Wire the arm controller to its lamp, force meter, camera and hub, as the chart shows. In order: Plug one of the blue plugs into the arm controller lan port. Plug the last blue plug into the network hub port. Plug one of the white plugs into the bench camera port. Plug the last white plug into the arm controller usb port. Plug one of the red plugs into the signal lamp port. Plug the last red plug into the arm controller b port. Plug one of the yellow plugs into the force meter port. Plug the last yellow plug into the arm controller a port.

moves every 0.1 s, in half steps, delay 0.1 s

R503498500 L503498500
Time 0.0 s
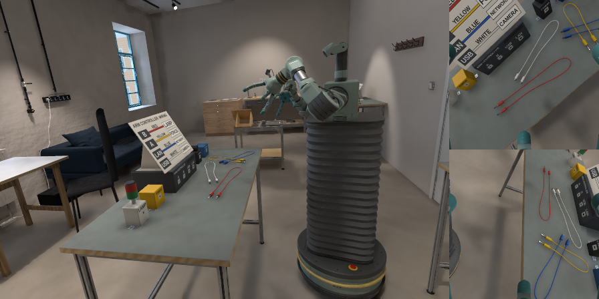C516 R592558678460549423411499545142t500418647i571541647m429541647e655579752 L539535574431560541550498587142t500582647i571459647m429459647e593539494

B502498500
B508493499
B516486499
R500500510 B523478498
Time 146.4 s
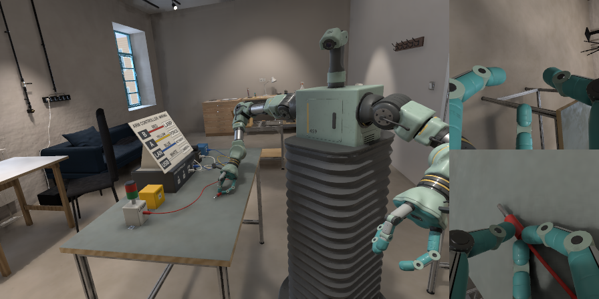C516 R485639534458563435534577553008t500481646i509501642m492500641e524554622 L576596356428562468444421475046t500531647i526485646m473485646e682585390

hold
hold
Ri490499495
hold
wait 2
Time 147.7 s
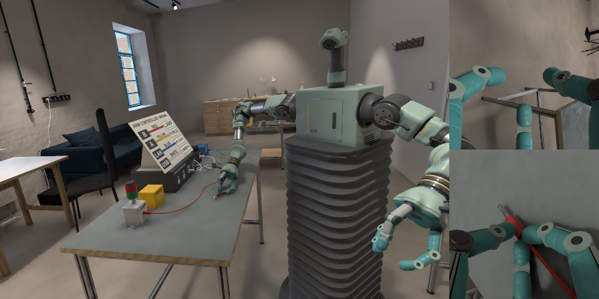C516 R485639535458563435534577553008t500481646i509502642m492501641e524553622 L576596356428562468444421475046t500531647i526485646m473485646e682585390

R502492501
R500484503
R500472503
R499464507500504500500
R493456515500512500500
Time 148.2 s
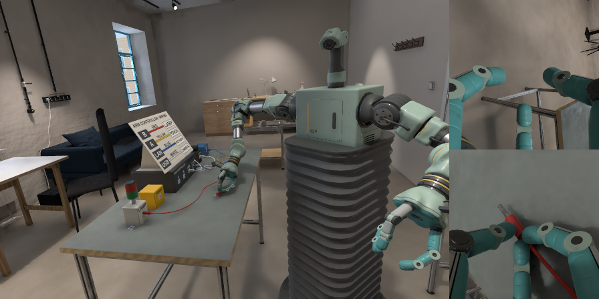C516 R485637535458563435534577553008t500481646i509502642m492501641e521550621 L576596356428562468444421475046t500531647i526485646m473485646e682585390

R486452527500522500500
R475454544500534500500
R467460561500546500500
R460466573500556500500
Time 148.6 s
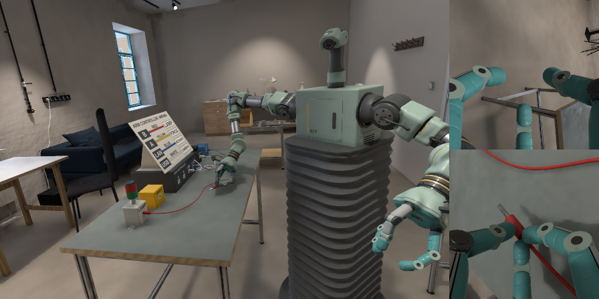C516 R482630540450564441541577548008t500481646i509502642m492501641e515536615 L576596356428562468444421475046t500531647i526485646m473485646e682585390

R455470579499562502500
R451472581502566501500
R451474581502566501500
R450474583502566501500
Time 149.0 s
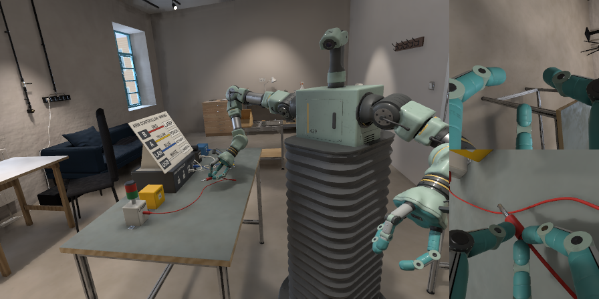C516 R474625553433563462555577531008t500481646i509502642m492501641e514529614 L576596356428562468444421475046t500531647i526485646m473485646e682585390

R451474581500566500500e499486494
R451480576500564500500
R451490566500560500500
R452506551502554501500
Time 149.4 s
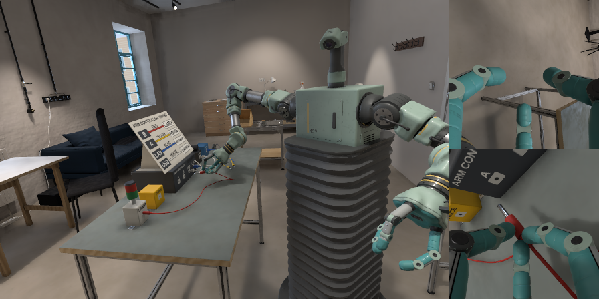C516 R465621567423563489563577509008t500481646i509502642m492501641e515526614 L576596356428562468444421475046t500531647i526485646m473485646e682585390

R454520540502546501500
R461532528500536500500
R465536518500528500500
R476530511500520500500
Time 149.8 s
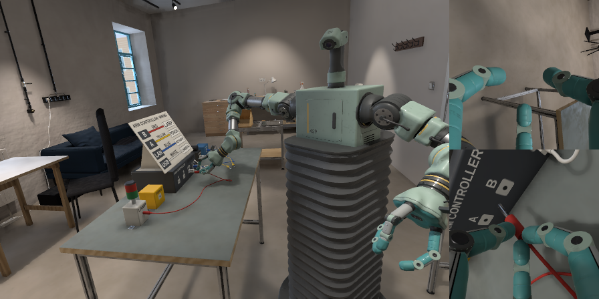C516 R457625574423563509563577493008t500481646i509502642m492501641e516537617 L576596356428562468444421475046t500531647i526485646m473485646e682585390

R485522506500514500500
R493510502500508500500
R497504500
hold
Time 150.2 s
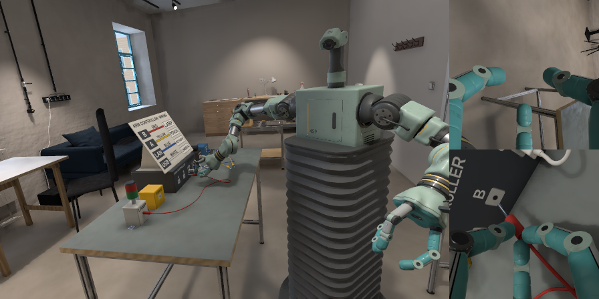C516 R454629575424564515562577488008t500481646i509502642m492501641e522555621 L576596356428562468444421475046t500531647i526485646m473485646e682585390

hold
hold
R497498500
R492500501
R483504502499502502500
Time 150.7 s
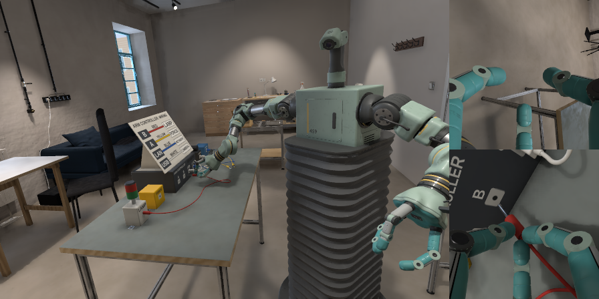C516 R454629575424564516562577488008t500481646i509502642m492501641e523556621 L576596356428562468444421475046t500531647i526485646m473485646e682585390

R479504504
R476502504
R479500504
R478498506
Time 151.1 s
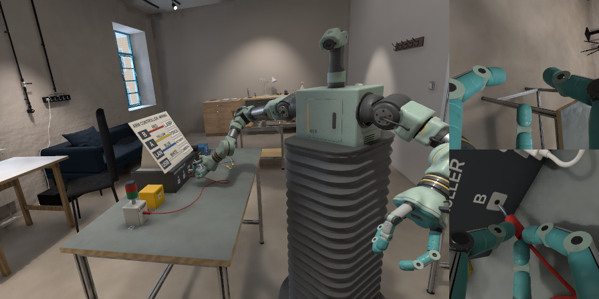C516 R450630575424563516562577487008t500481646i509502642m492501641e524560621 L576596356428562468444421475046t500531647i526485646m473485646e682585390

R479496507
R477496507
R475494509
R474494510
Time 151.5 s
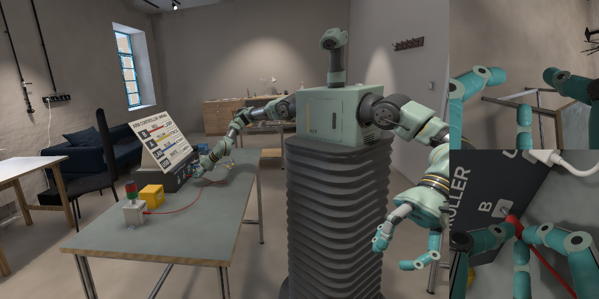C516 R446630576424563516562577487008t500481646i509502642m492502642e524562621 L576596356428562468444421475046t500531647i526485646m473485646e682585390

R470492512
R469492514
R467492512m510497494
R465494516i490495494m510495494
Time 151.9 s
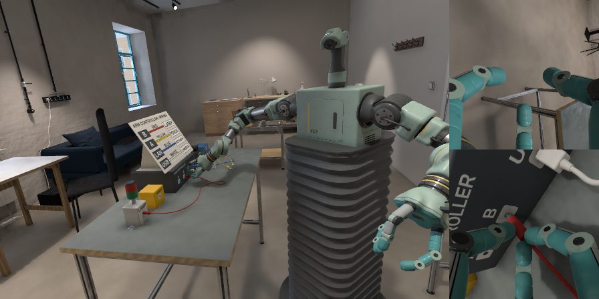C516 R444630577425564515563577487010t500481646i509505643m491505642e523562620 L577596356428562469444421475046t500531647i526485646m473485646e682585390

R463496514i490495494m511495494
hold
hold
hold
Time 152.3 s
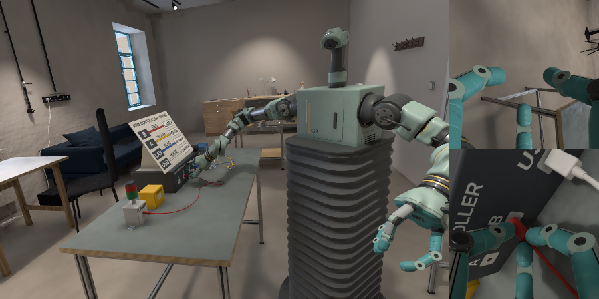C516 R441629577425564515563577487012t500481647i509506643m491506642e523563620 L577596356428562469444421475046t500531647i526485646m473485646e682585390

hold
hold
R498500503
R508504499
R511504496
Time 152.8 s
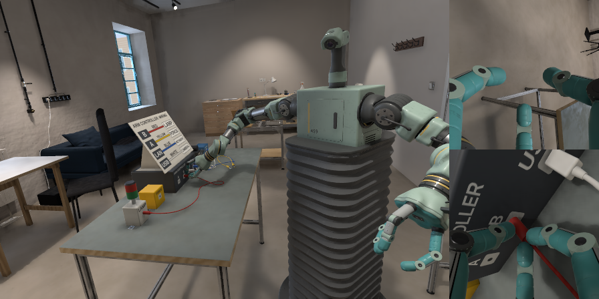C516 R441629577425564516562577487011t500480647i509506643m492506642e523563620 L577596356428562468444421475046t500531647i526485646m473485646e682585390

hold
Ri489499495m510499496
Rm509500496
hold
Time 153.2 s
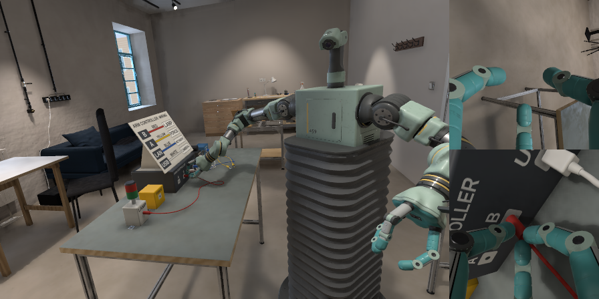C516 R441630577424563516562578487009t500480647i509503642m493503642e523564620 L576596356428562468443421475046t500531647i526485646m473485646e682585390

R504498501
R502498501t500498500i511510505m486510506
R500498503i513512505m484512506
R499498502i515513506m483513506
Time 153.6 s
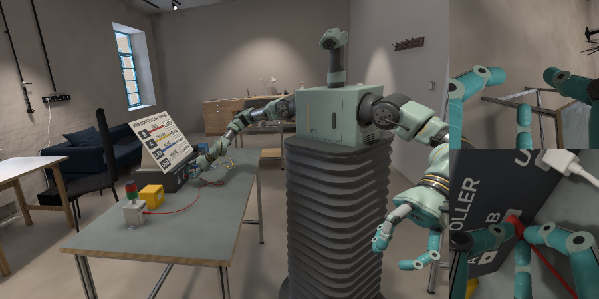C516 R441630577424563516562578487015t500480647i512506644m489506644e523564620 L576596356428562468444421475046t500531647i526485646m473485646e682585390

Ri506504502m494504502
Ri500499500m501499500
Ri497497499m504497499
Ri497497499m503497499
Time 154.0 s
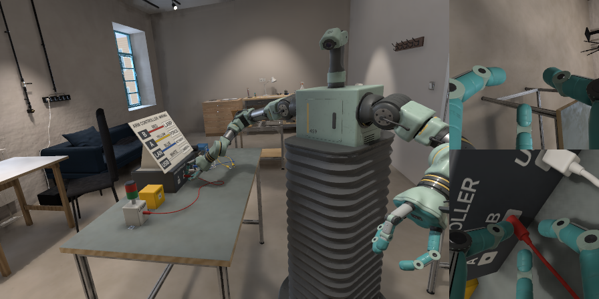C516 R441630577424563516562577487031t500479647i521513647m479513647e523564620 L576596356428562468444421475046t500531647i526485646m473485646e682585390

hold
Rt500495500i503501500m497501500
R502492501t500491500i507504500m493504500
R504488501
R507478501
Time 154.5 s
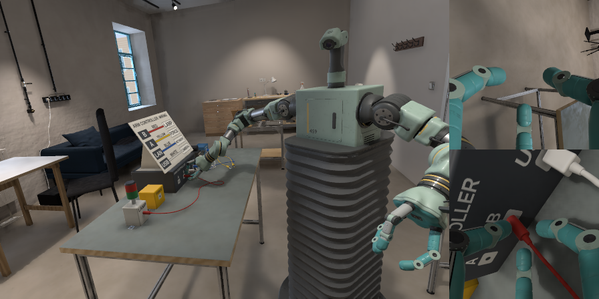C516 R441630577424563516562578487034t500474647i522512647m478512647e523564620 L576596356428562468444421475046t500531647i526485646m473485646e682585390

R513466500
R524450499
R538438494
R557432489
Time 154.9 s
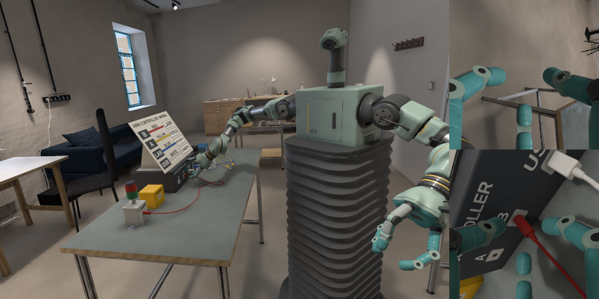C516 R443626577424563516562578487044t500470647i526515647m474515647e522557621 L576596356428562468444421475046t500531647i526485646m473485646e682585390

R575436485
R585450485
R584464487
R569478490
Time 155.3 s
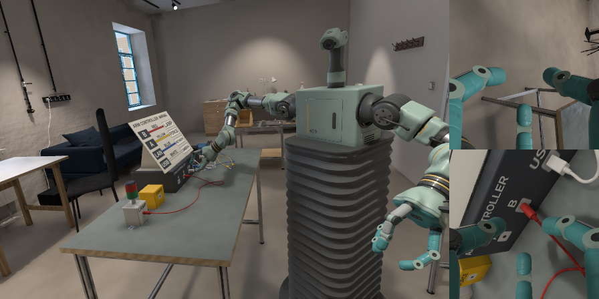C516 R453616574424563516562578487045t500470647i526515647m474515647e517534617 L576596356428562468444421475046t500531647i526485646m473485646e682585390

R551486494
R530492498
hold
hold
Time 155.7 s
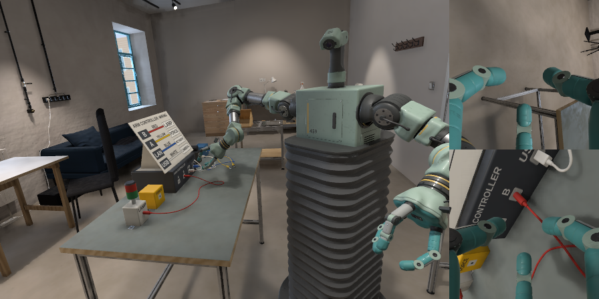C516 R463613573424563516562578487045t500470647i526515647m474515647e516530616 L576596356428562468444421475046t500531647i526485646m473485646e682585390

hold
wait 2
R503500500
hold
hold
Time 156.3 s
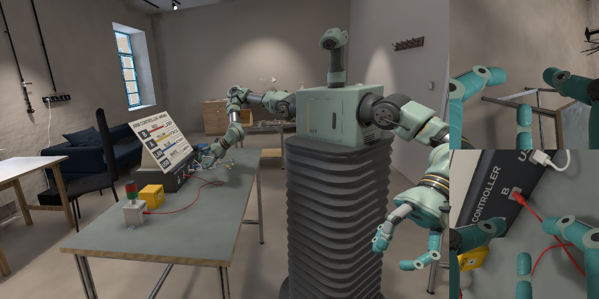C516 R463613572424563516562578487045t500470647i526515647m474515647e516530616 L576596356428562468444421475046t500531647i526485646m473485646e682585390

hold
hold
B499497497
B497486487
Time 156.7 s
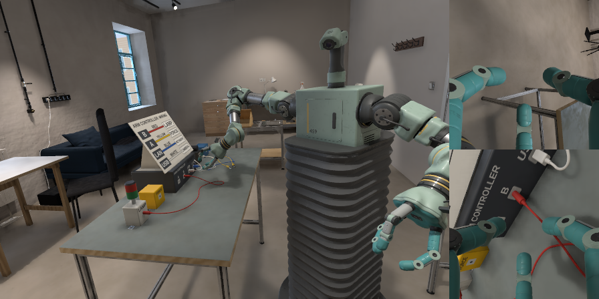C516 R463613572424563516562578487045t500470647i526515647m474515647e516530616 L576596356428562468444421475046t500531647i526485646m473485646e682585390

B493472473
R497504513498500499500 B489459460
B487450452
B486444447
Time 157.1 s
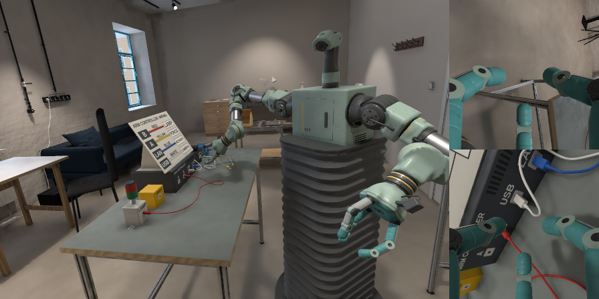C516 R465613597426563523560578482045t500470647i526515647m474515647e521530633 L559596372425562475442421480046t500531647i526485646m473485646e670585395

B485445447
B486450452
B489460461
B493473473
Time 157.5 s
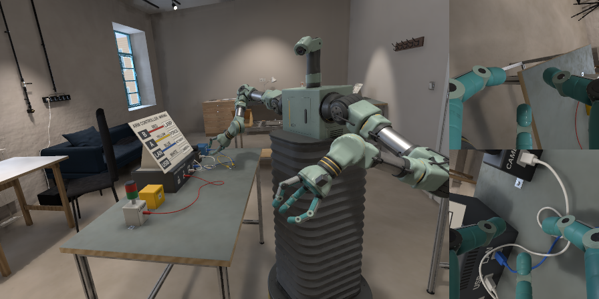C516 R473614642430564533557577472045t500470647i526515647m474515647e533530667 L532595406423562486439421489046t500531647i526485646m473485646e646585411

B497488488
hold
hold
hold
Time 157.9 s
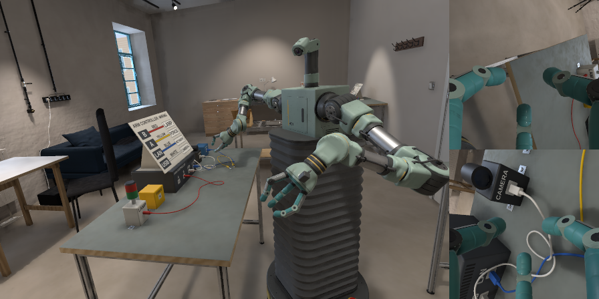C516 R476613650431563535556577471045t500470647i526515647m474515647e539531678 L527596411422562489439421491046t500531647i526485646m473485646e639585417

hold
hold
hold
hold
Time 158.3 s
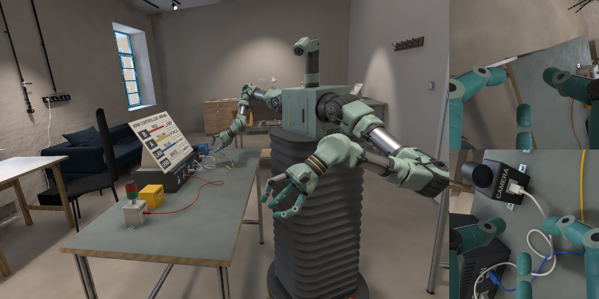C516 R476613650431563536556577471045t500470647i526515647m474515647e539530678 L528596412422562489439421491046t500531647i526485646m473485646e639585416

hold
hold
hold
hold
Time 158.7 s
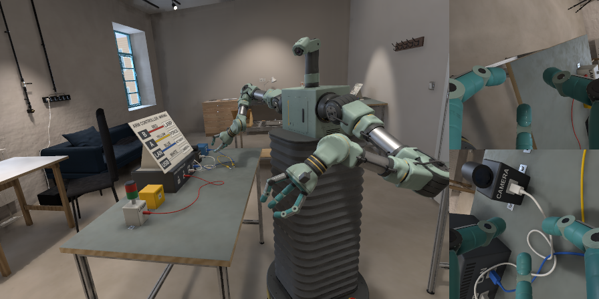C516 R476613650431563536556577471045t500470647i526515647m474515647e539530678 L527596411422562489439421491046t500531647i526485646m473485646e639585416

hold
R498498499499496502500
R493498492497490500500
R485498486494482501500
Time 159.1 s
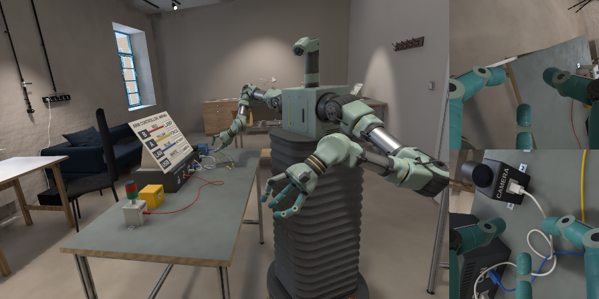C516 R476613650431563535556577471045t500470647i526515647m474515647e539530678 L528596412422562489439421491046t500531647i526485646m473485646e639585416

R479500478492474501500
R473500473490464500500
R469502468490456500500
R470502467491450498500
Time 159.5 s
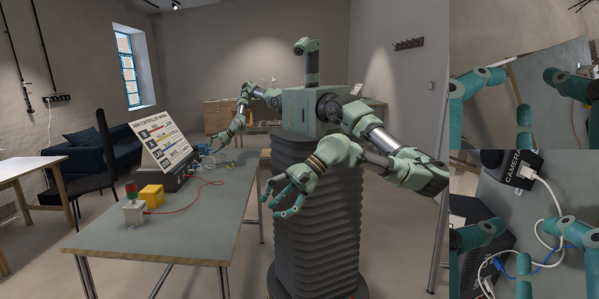C516 R471614646426564521560576477045t500470647i526515647m474515647e538526677 L528596411422562489439421491046t500531647i526485646m473485646e639585416

R476504469494446495500
R481504475498444493500
R489506481500444490500
R496508489504444488500
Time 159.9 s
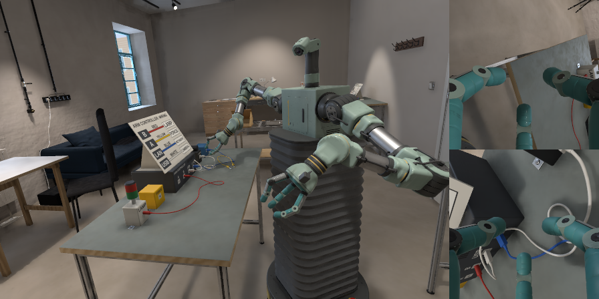C516 R467615640426567496567574494045t500470647i526515647m474515647e539520676 L528596411422562489439421491046t500531647i526485646m473485646e639585416

R501510498507444485500
R505510507510446485500
R507508513510448485500
R506504518510450485500
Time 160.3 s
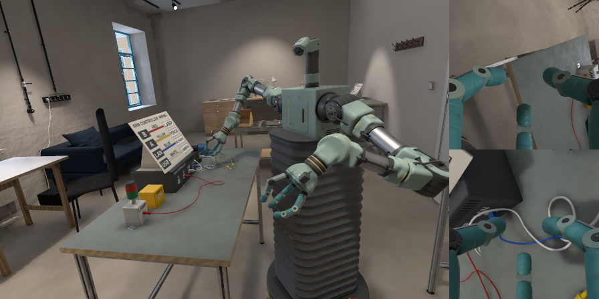C516 R467617639436573476570568519045t500470647i526515647m474515647e540517675 L528596411422562489439421491046t500531647i526485646m473485646e639585416

R504502521508452486500
R501498518507452488500
R499494517506452489500
R499490512503452492500
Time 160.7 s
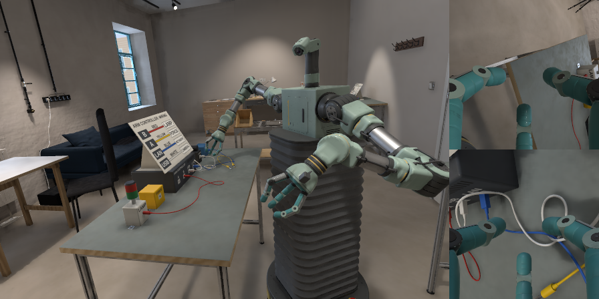C516 R467618642450579464567562542045t500470647i526515647m474515647e543520677 L528596412422562489439421491046t500531647i526485646m473485646e639585416

R498486509498450496500
R500482503496450499500
R503478500493448502500
R510478497492444504500
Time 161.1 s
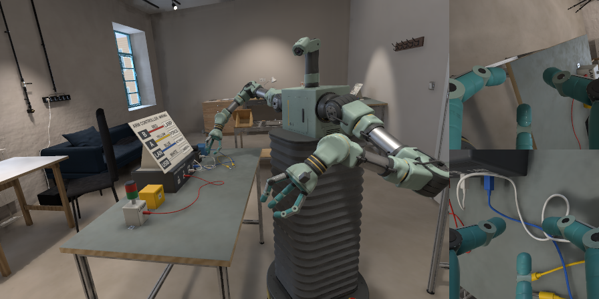C516 R467616643464579451553560559045t500470647i526515647m474515647e545527680 L528596412422562489439421491046t500531647i526485646m473485646e639585416

R518480499489442507500
R527482501488442509500
R536488503488442509500
R545496505488440509500
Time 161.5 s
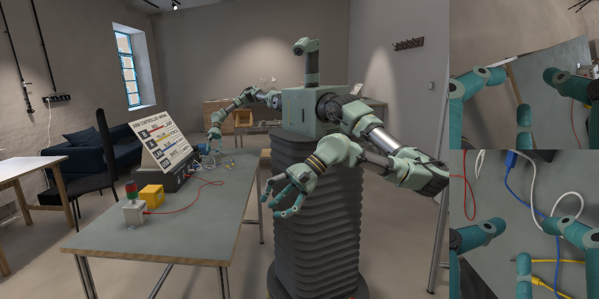C516 R470613642480575437529566569045t500470647i526515647m474515647e544534681 L527596412422562489439421491046t500531647i526485646m473485646e639585416

R552504505488438509500
R556512503488438506500
R557520499486438505500
R555528492486440502500
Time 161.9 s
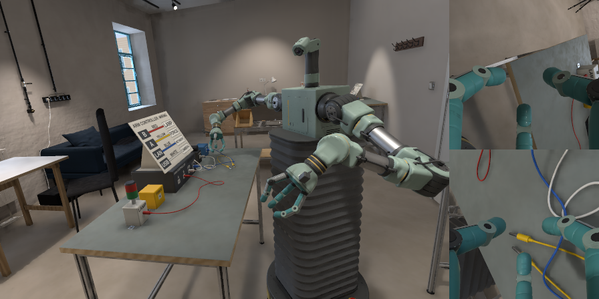C516 R478614643500570429501571570045t500470647i526515647m474515647e543542681 L528596412422562489439421491046t500531647i526485646m473485646e639585416

R548534484487442500500
R539542477490450497500
R528550474491458495500
R517554478494470495500
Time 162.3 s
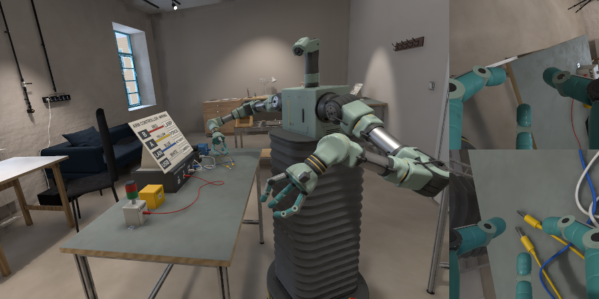C516 R486620640523565428480576562045t500470647i526515647m474515647e540557679 L528596412422562489439421491046t500531647i526485646m473485646e639585416

R511554483497480498500
R507544491
R505532497
R504518498
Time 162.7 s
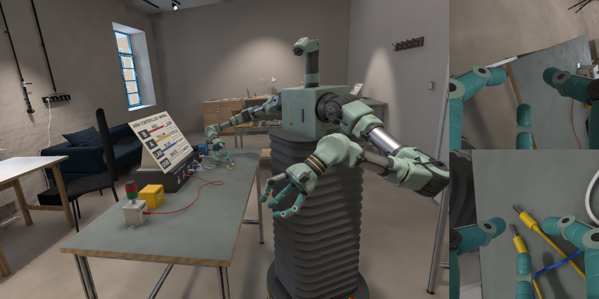C516 R488629638532563429474578558045t500470647i526515647m474515647e536567674 L527596412422562489439421491046t500531647i526485646m473485646e639585416

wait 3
R503498500
hold
Rt500508500i492496500m508496500
Rt500504499i495497498m505497498
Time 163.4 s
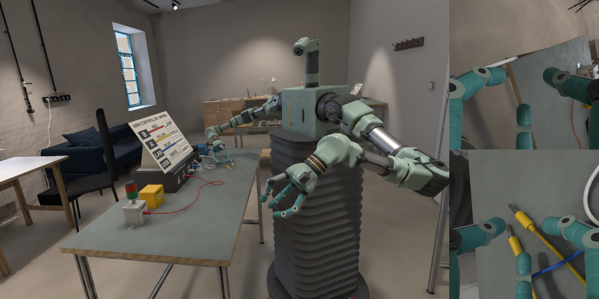C516 R488631638532563429474578558045t500470647i526515647m474515647e535569673 L527596412422562489439421491046t500531647i526485646m473485646e639585416

Rt500514495i482490492m518490492
Rt500505500i495497500m504497500
Rt500502501i499499502m501500502
Rt500499503i503502504m497502504
